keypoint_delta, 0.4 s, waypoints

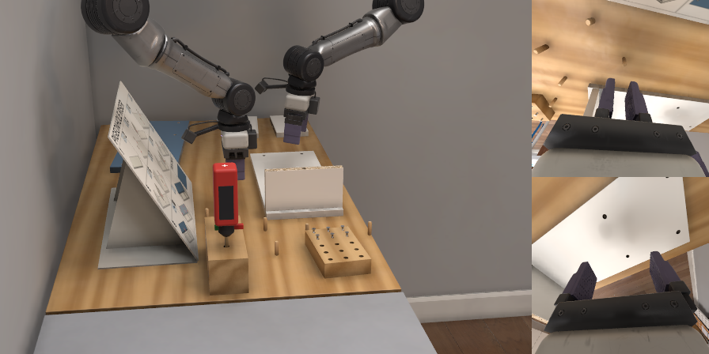R 65 581 1830, -11 99 5, 21 -3 98, 84. L -74 607 1624, 0 100 0, -11 0 99, 20. Base. Camera 1477, 0 36 93, 100 1 0

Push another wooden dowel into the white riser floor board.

R465515599457498518557503491 L492528503 B500500500
